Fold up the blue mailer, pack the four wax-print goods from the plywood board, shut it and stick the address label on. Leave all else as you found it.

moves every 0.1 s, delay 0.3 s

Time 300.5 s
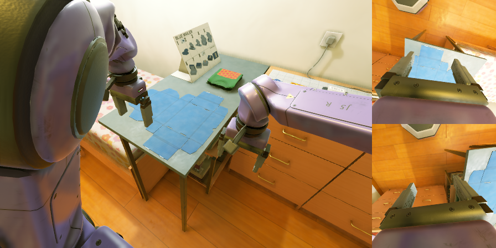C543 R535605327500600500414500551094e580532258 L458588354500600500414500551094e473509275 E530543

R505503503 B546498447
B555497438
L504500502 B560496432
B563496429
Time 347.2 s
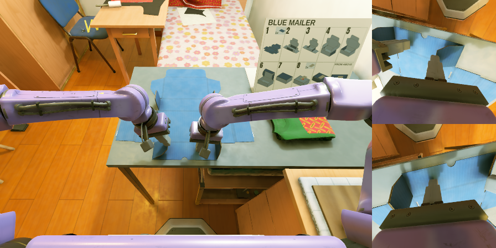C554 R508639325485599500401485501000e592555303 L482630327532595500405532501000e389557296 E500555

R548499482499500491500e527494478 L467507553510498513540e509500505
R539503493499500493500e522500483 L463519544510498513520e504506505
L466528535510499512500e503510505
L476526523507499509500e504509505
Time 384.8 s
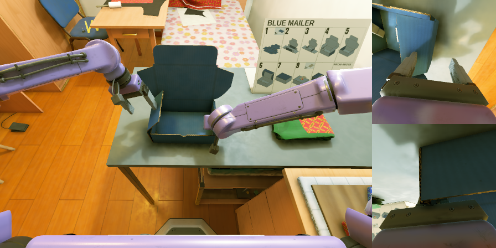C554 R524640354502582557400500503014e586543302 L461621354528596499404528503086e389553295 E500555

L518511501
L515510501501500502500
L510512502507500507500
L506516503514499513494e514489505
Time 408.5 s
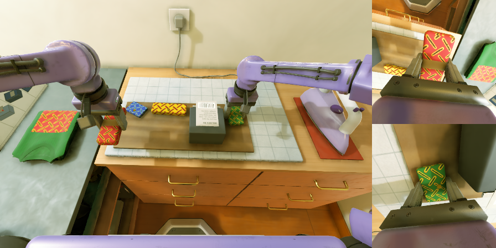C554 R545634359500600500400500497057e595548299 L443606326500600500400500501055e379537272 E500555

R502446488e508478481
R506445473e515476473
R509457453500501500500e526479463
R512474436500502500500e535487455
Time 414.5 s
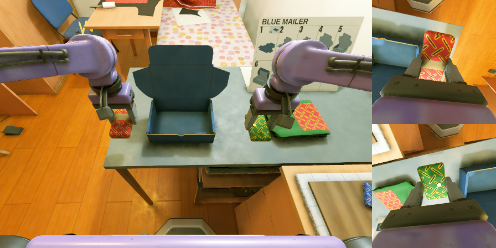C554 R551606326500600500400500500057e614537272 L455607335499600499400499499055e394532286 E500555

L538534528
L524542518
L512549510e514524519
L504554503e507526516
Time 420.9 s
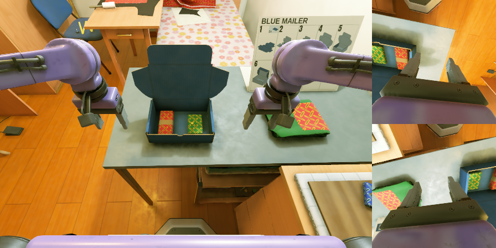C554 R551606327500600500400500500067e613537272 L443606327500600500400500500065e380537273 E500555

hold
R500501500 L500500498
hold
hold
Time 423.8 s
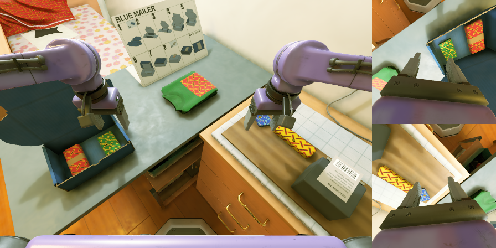C554 R551606326500600500400500500067e614537272 L443606326500600499400500501065e380537273 E500555

B500500421
B500500424
B500500428
B500500432
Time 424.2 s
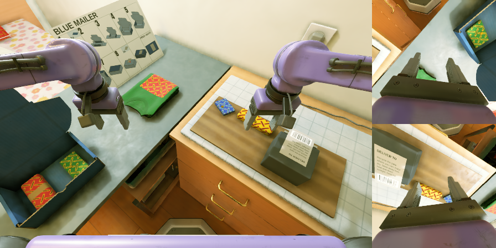C554 R551606326500600500400500500067e612537275 L443606326500600499400500501065e379537269 E500555

B500500437
B500500443
B500500449
B500500455
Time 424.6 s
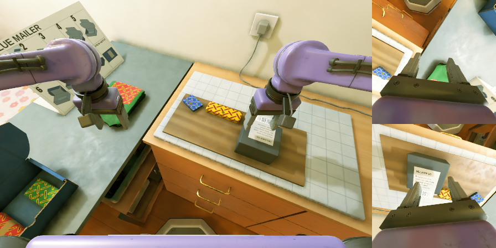C554 R551606326500600500400500500067e614537272 L443606327500600499400500501065e380537273 E500555

B500500462
R499500500 B500500469
L499500500 B500500477
R499500501 B500500484
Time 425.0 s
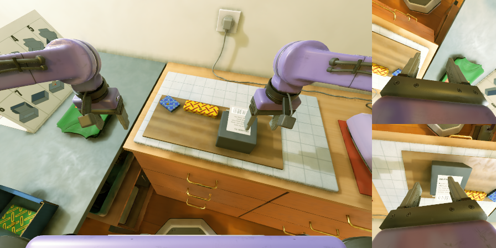C554 R551606326500600500400500500067e613537272 L443606327500600499400500501065e380537273 E500555

R499499501 L498500499 B500500492
hold
hold
R499500500 L500500500500499500500
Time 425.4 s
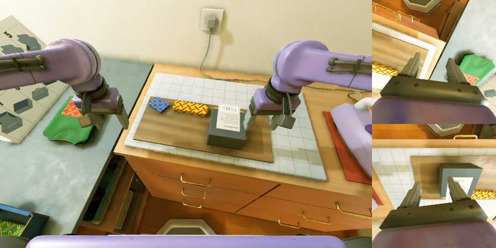C554 R551606327500600500400500500067e613537272 L443606327500600499400500501065e380537273 E500555

hold
hold
L500500500
hold
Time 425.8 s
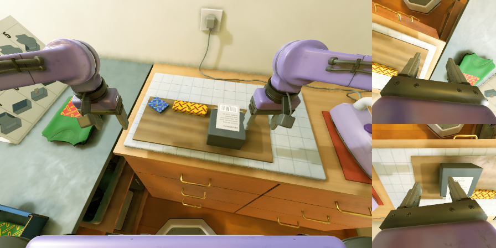C554 R551606327500600500400500500067e613537272 L443606326500600500400500500065e380537273 E500555

hold
R481501516500484500500
R461503532500468500500
R444504545500456500500e453499557
R437505550500451500500e448507559
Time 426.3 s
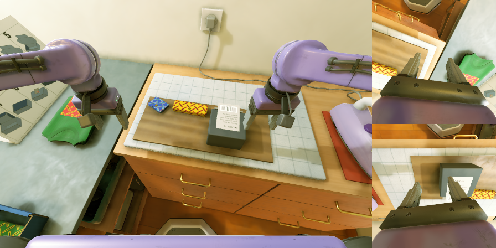C554 R551606327500600500400500499067e613537272 L443606326500600499400500500065e380537273 E500555

R435504551500449501500e445514557
R435504550501449501500e442519552
R435507550501449501500e439525548
R436512549501450501500e437531543
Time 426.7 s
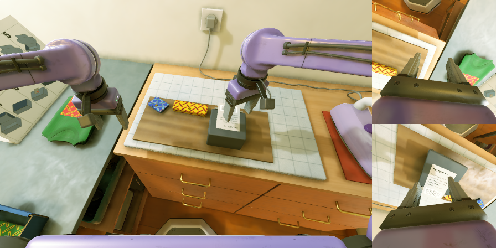C554 R532607343501600499414500448067e596536291 L443606326500600499400500500065e380537272 E500555

R441523545501455501500e441536536
R449534538501462501500e447540529
R462540529501475501500
R474540521
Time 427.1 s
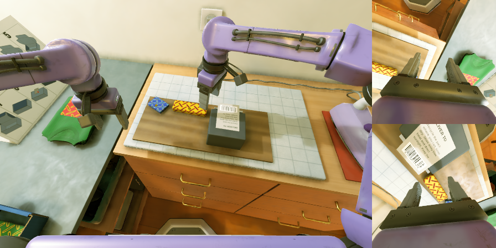C554 R512611359501600499454500411067e576545306 L443606326499600500400499500065e380537273 E500555

R485528512
R493516506
hold
hold
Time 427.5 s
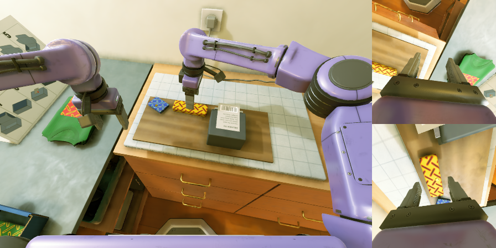C554 R502622366501600499474499403067e565554311 L443606326500600500400500500065e380537273 E500555

hold
R499511501500499500500
R497521502500498500500
R497528502
R498528502
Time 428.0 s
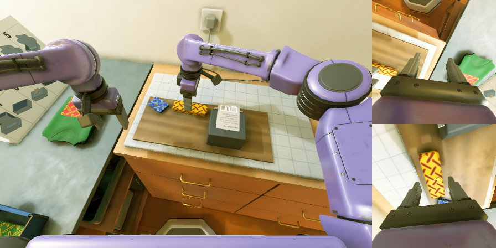C554 R501624367500600500475500403067e563557312 L443606326500600500400500500065e380537273 E500555

R499522501
R500517501e501512501
R500509500e502509501
R500505500501500501471e501505502
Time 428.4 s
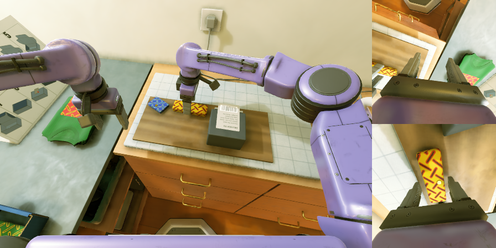C554 R500632368500600500476500403067e562560313 L443606326500600499400500500065e380537273 E500555

hold
hold
hold
R500500500
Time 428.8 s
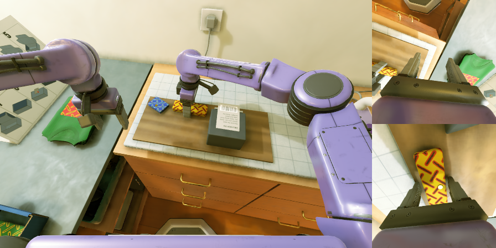C554 R500636368500600500476500403050e562563313 L443606326500600500400500500065e380537273 E500555

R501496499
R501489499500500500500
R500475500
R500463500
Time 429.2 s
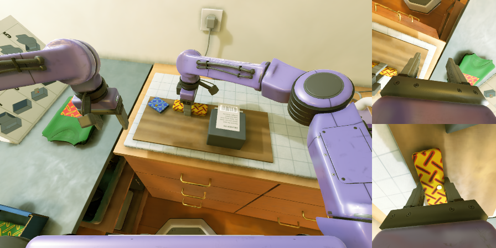C554 R500636368500600500476500403049e562563314 L443606326500600499400500500065e380537273 E500555

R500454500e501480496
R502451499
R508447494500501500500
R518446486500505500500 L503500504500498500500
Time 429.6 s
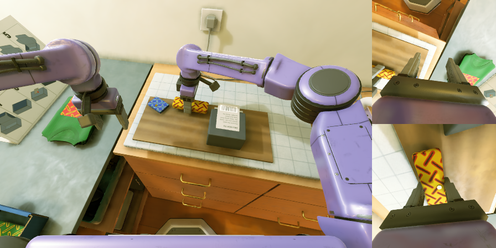C554 R500630368500600501476501403049e562559313 L443606326500600499400500500065e380537273 E500555

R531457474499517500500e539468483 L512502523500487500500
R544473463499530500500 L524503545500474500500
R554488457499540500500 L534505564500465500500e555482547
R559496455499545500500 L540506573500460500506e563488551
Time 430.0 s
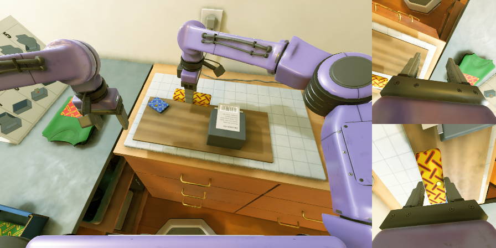C554 R503611366500600501473501404043e569548309 L443606327500600499400500498065e382536274 E500555

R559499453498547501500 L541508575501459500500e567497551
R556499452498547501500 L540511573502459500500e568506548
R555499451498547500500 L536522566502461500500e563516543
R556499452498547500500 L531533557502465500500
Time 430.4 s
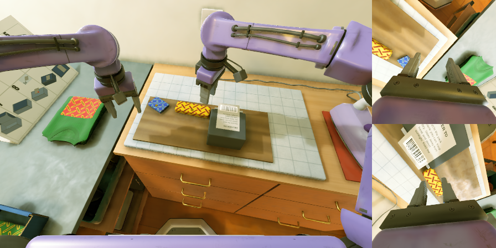C554 R517606354500600502441501419038e583541302 L451607343499600498406499467066e395531286 E500555

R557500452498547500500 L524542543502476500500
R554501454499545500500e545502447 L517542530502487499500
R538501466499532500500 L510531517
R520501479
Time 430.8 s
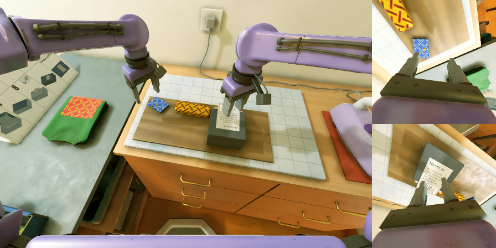C554 R536606339500600501409500459038e601536287 L463613365499600498428498430071e416535301 E500555

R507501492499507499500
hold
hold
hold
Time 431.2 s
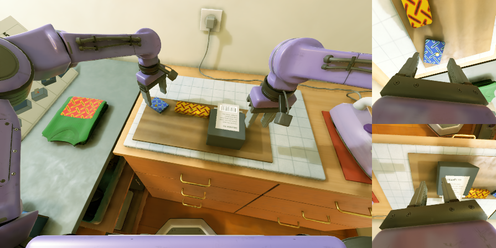C554 R550606328499600501400499498038e613537273 L468624373500600499437499422071e423542307 E500555

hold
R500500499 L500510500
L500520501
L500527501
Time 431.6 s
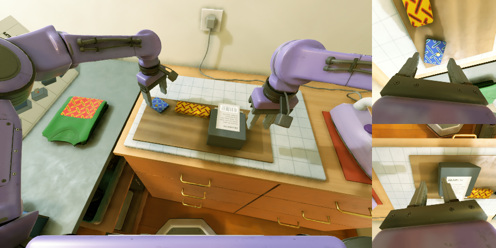C554 R550606327500600501400500499038e613536273 L468625373500600499437500422071e424542307 E500555

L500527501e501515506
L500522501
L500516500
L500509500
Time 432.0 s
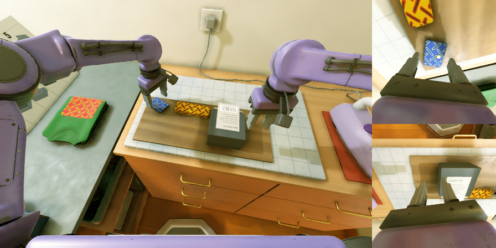C554 R550606327500600501400500499038e613536273 L468630373500600499437500423071e424544308 E500555

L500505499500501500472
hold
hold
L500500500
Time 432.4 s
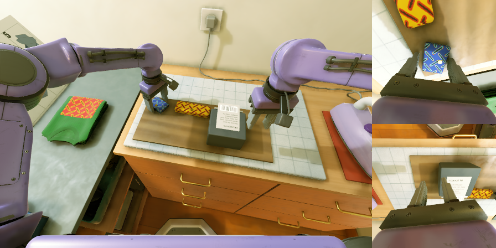C554 R550606327500600501400500499038e613536273 L468635374501600499437500422071e425547309 E500555

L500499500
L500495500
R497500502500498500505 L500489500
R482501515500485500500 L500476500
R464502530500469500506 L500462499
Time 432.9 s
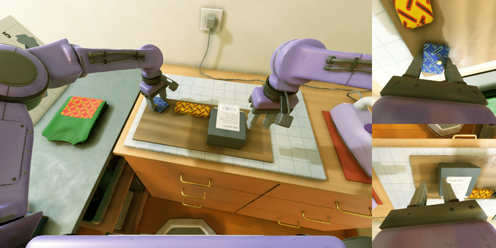C554 R550606327500600501400500499038e613536273 L468636373500600499436500423054e424547309 E500555

R449504542500457500500e458500553 L498446496500502500500e493476488
R441505548500452500505e452507557 L494438490500507500500e486471483
R439505549500450501500e449514555 L485444473500516500500e470469476
R439505549500449501505e446519551 L476457455499526500500e455471468
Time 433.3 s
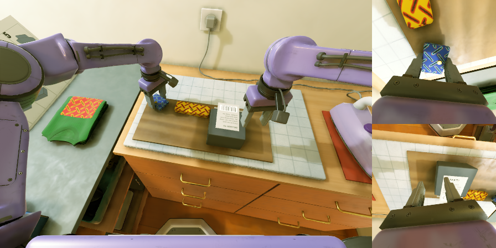C554 R544606333500600500402500480049e604535282 L468627373500600500436500423054e423542307 E500555

R439508548501449501500e444525546 L469473440499533501500e443478462
R440513547501450501507e442531542 L464483433499536501500e438486458
R445524543501455501500e446536536 L463490430499537500500e436495455
R454535537501462501500 L463492429499537500500e437503452
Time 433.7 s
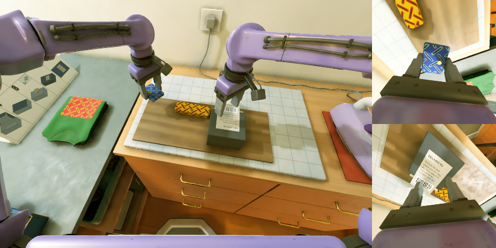C554 R525608348501600499427500431059e587540299 L463611364500600500423501436054e411533297 E500555

R465540528501475501500 L463494428499538501500e439512450
R476539519 L465495431499536501500e444519450
R486528511 L475497449499526501500e461517464
hold
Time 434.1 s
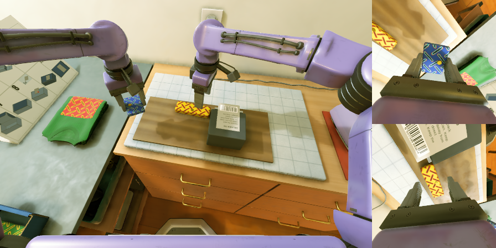C554 R508616362500600499468499405066e571552310 L451607342500600501404501472054e390532282 E500555

L495500489498506501500
L500500497
hold
R500500500 L500500499500501500500
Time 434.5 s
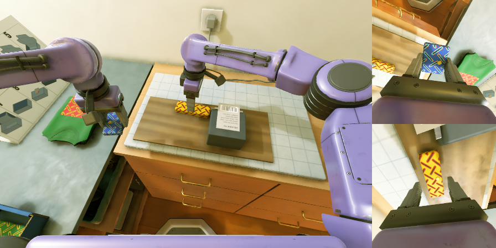C554 R503624366500600499475500403066e567557312 L443606327500600501400500499054e381537273 E500555

hold
hold
hold
hold
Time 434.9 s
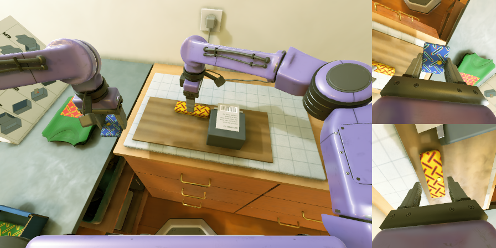C554 R503625366500600500474500403066e566557312 L443606327499600499400499500054e380537273 E500555

R499511500500499500500
R498521499
R498528499
R499527499
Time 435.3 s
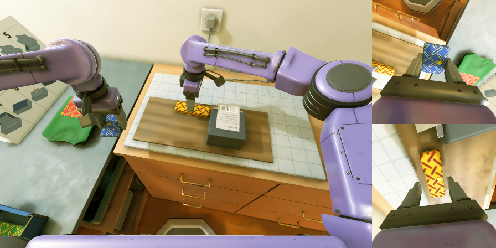C554 R503625366500600500474500403066e566557312 L443606327500600500400500500054e380537273 E500555

R500522499
R500517499
hold
R500505500500500500472
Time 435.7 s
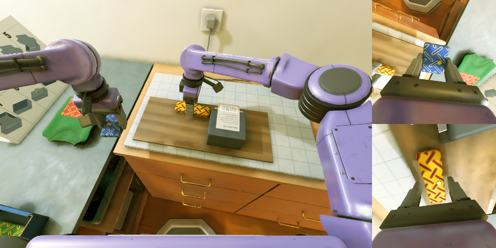C554 R503633366500600500475500403066e566560313 L443606327500600500400500500054e380537273 E500555

hold
hold
hold
R500501500500500500500
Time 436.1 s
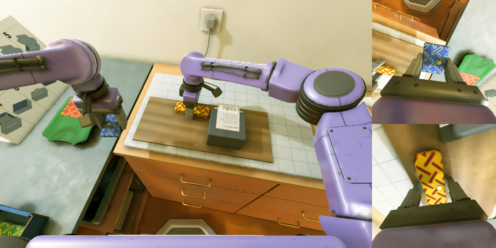C554 R503636366500600500475500403066e565561313 L443606327500600500400500500054e380537273 E500555

hold
R500501500
hold
R500500500
R500496500
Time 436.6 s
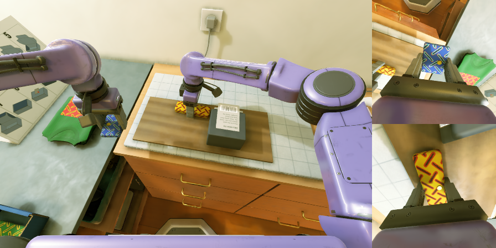C554 R503636366500600500475500403049e565561313 L443606327500600500400500500054e380537273 E500555

R500489500
R500475501e502491498
R499462501e501486497
R499454501
R501450500
R507447495500502500500
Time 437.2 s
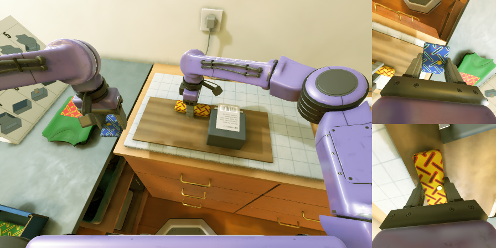C554 R503632366500600500475500403049e566559312 L443606327500600500400500500054e380537273 E500555

R516446488500505500500e519471488
R530458476500517500500e536470483
R543473466499530500500e548471477
R551487459499540500500e555472470
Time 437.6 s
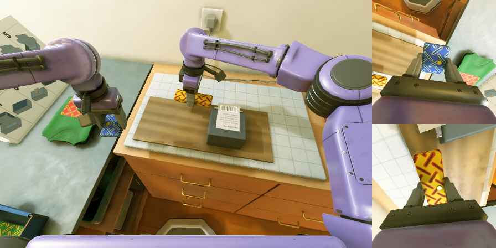C554 R504615365500600501474500403049e568550310 L443606327500600500400500500054e380537273 E500555

R554495455499544500500e556475465
R555498454498546500500e554479461
R555499454498546500500e552483458
R555500454498546500500e550487454
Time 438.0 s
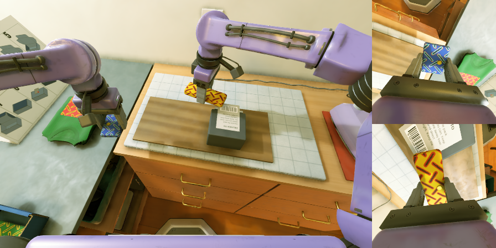C554 R514607357500600501451501413049e580543304 L443606327500600499400500500054e380537273 E500555

R555500454499546500500e548491451
R556500454499546500500e547496447
R553500456499544500500e543502448
R538500467498532500500
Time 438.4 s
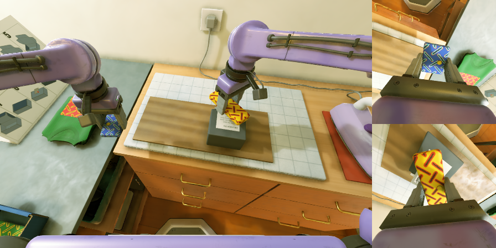C554 R532606343500600501415500448049e598537291 L443606327500600499400500500054e380537273 E500555

hold
R507501492499508499500
hold
hold
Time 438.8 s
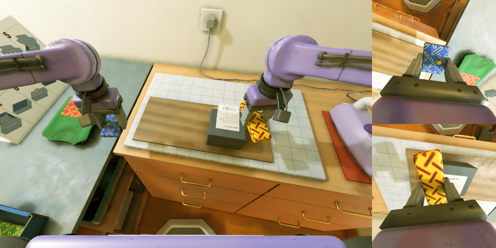C554 R549606329499600501400499493049e612537275 L443606327500600500400500500054e380537273 E500555

hold
hold
B500500502
B500500507
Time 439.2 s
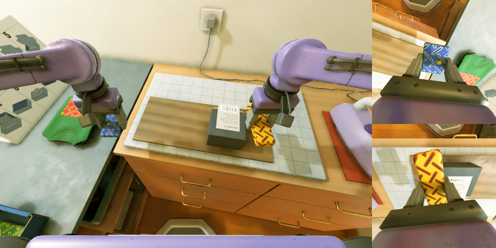C554 R551606327500600500400500500049e613537272 L443606327500600500400500500054e380537273 E500555

B500500514
B500500523
L499500499 B500500531
R499500501 B500500538
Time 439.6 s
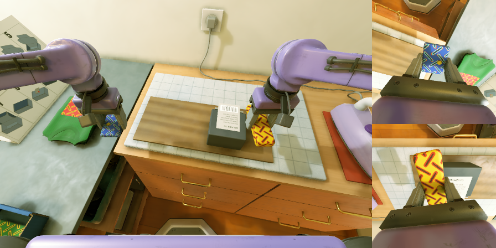C554 R551606327500600500400500500049e613537273 L443606327499600500400499500054e380537273 E500555

B500500544
B500500550
R499499500 L499500500 B500500557
B500500563
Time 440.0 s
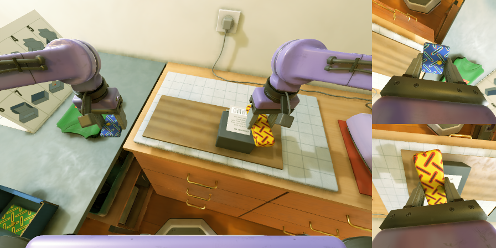C554 R551606327500600500400500500049e612537275 L443606327500600500400500500054e379537271 E500555

B500500568
L499500499500499500500 B500500571
B500500575
B500500579
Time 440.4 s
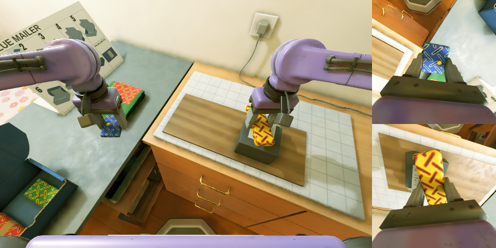C554 R550606327500600500400500500049e611537276 L443606327500600500400500500054e379537270 E500555

B500500582
R499500500 B500500583
B500500584
B500500584
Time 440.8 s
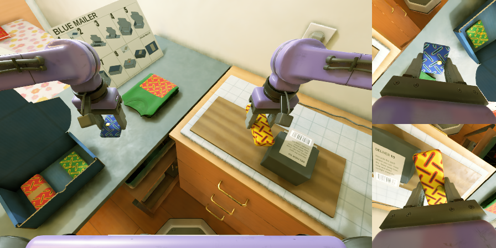C554 R550606327500600500400500500049e611536276 L443606326500600499400500500054e378537269 E500555

B500500584
B500500583
B500500582
B500500579
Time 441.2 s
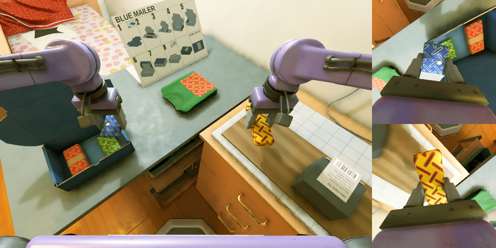C554 R550606327500600500400500500049e611536277 L443606326500600499400500500054e378537269 E500555

B500500576
L500499500 B500500572
B500500567
B500500561
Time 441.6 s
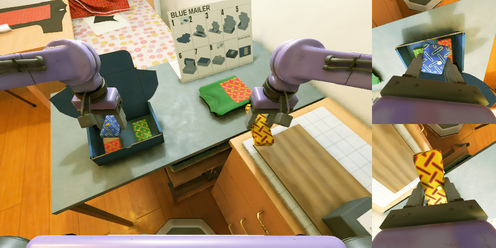C554 R550606327500600500400500500049e613536273 L443606326500600499400500500054e380537273 E500555

R501499499 B500500556
B500500550
B500500544
L501500500 B500500537
